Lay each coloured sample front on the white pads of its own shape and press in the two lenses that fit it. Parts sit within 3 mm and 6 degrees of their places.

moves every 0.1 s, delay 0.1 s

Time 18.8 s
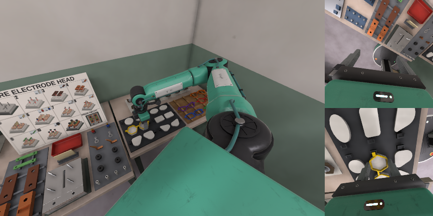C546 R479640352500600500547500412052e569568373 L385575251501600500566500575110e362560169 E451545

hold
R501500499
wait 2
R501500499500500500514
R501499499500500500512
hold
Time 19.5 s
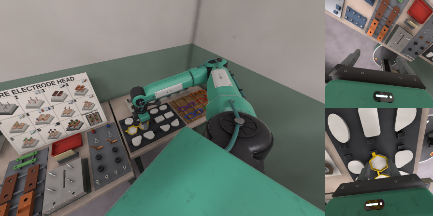C546 R479641352500600500547500412056e568568373 L385575251501600500566500575110e362560169 E451545

R500497499
R501489500
R504480501500500500504
R517475508
R530475516
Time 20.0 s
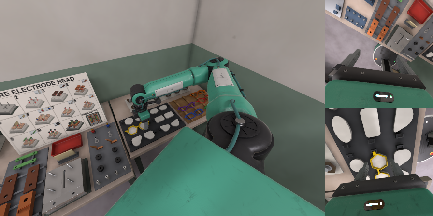C546 R480637352500600500547500412068e570567373 L385575251501600500566500575110e362560169 E451545

R541483521
R546492523
R547497524
R546499524
R546500524
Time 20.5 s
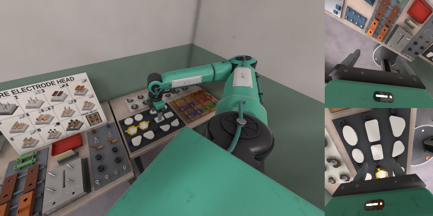C546 R500629363499600500547500412068e593561363 L384575251501600500566500575110e361560169 E451545

R546499524
R547499525
R547499525
R546499524e527495475
R546499524e524498476
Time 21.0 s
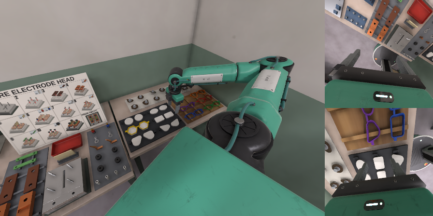C546 R525630376499600500547500412068e613556348 L384575251501600500566500575110e361560169 E451545

R546499524500500499500
R546500524
R543504522
R537506519
R525509512
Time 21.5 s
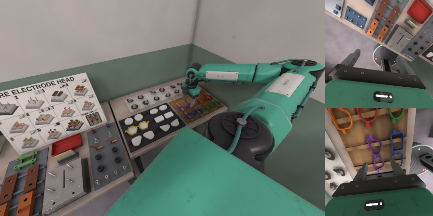C546 R549631389500600499547500412068e623554336 L384575251501600500566500575110e361560170 E451545

R512511505
R504507501
hold
hold
R500499498
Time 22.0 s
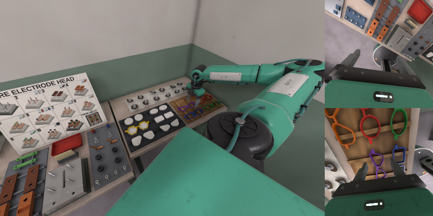C546 R556635393500600500547500412068e624553335 L384575251501600500566500575110e361560169 E451545

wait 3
R499498498
hold
R500499499
hold
hold
R500506502500500500490
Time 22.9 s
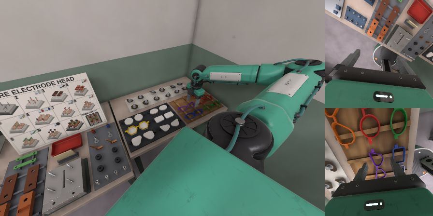C546 R556635393500600500547500412068e624553335 L384575251501600500566500575110e361560170 E451545

R501514504e494505508
R501515503
R500511501
R500507499
R500504498501501500460
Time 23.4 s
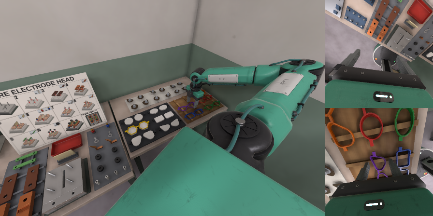C546 R556641394500600499547499412058e623554337 L384575251501600500566500575110e361560169 E451545

R500501498501501500460
R500499498500500500490
R501499499500500500490
R500499499500500500490
hold
R500498499
